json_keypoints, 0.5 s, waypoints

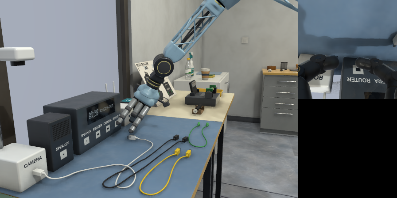R 785 -406 52, 46 -9 -88, 20 98 0, 29, tips 0 -27 157, 30 123 158, 0 25 160, -30 124 157. Camera 603 678 382, 11 -97 -21, -99 -11 -1
{"arm": {"points": [729.9, -394.7, 157.6, 780.3, -430.1, 51.7, 790.2, -381.7, 51.7], "thumb": [0.0, -27.3, 157.4], "index": [30.3, 123.1, 158.5], "middle": [0.0, 25.4, 160.1], "ring": [-30.3, 124.5, 156.9]}}

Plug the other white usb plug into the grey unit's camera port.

{"arm": {"points": [721.6, -364.7, 156.5, 768.3, -418.6, 50.6, 785.5, -333.5, 50.6], "thumb": [0.0, -47.5, 174.3], "index": [30.3, 125.7, 155.9], "middle": [0.0, 45.7, 176.7], "ring": [-30.3, 124.4, 157.0]}}
